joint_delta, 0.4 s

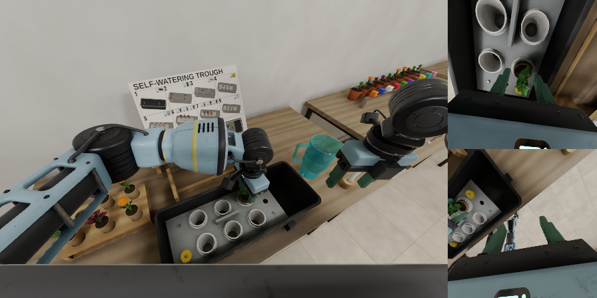R joints 116 70 -94 129 98 -93 60, 350 -303 1073, 1 0 -100, 0 -100 0, 69. L joints 94 1 -94 88 -100 86 22, 399 -75 937, 0 0 -100, 91 42 0, 50. Torso joints 490. Base. Head 0 46. Camera 130 0 1415, 70 0 -72, 0 -100 0

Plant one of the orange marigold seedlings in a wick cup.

R500499500500500500501500 L563526557539562560505504 B500500500
